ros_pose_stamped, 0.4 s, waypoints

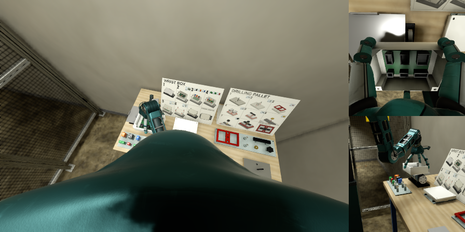R 435 161 149, 5 -2 -100, -67 -75 -2, 148, tips 0 -82 154, 70 41 153, -92 53 140. Base. Camera 94 1 853, 45 1 -89, 1 -100 0
pose: {position: {x: 0.4350, y: 0.1612, z: 0.1495}, orientation: {x: -0.934, y: 0.357, z: -0.028, w: 0.000}}
gripper: {position: 0.1478}
thumb: {thumb_x: 0.0000, thumb_y: -0.0818, thumb_z: 0.1541}
index: {index_x: 0.0702, index_y: 0.0405, index_z: 0.1526}
middle: {middle_x: -0.0917, middle_y: 0.0529, middle_z: 0.1400}
base: {forward: 0.0000, left: 0.0000, turn_left: 0.000}

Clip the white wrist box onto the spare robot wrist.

pose: {position: {x: 0.4787, y: 0.2350, z: 0.1517}, orientation: {x: -0.929, y: 0.368, z: -0.044, w: 0.006}}
thumb: {thumb_x: 0.0000, thumb_y: -0.0681, thumb_z: 0.1580}
index: {index_x: 0.0587, index_y: 0.0362, index_z: 0.1558}
middle: {middle_x: -0.0674, middle_y: 0.0385, middle_z: 0.1541}
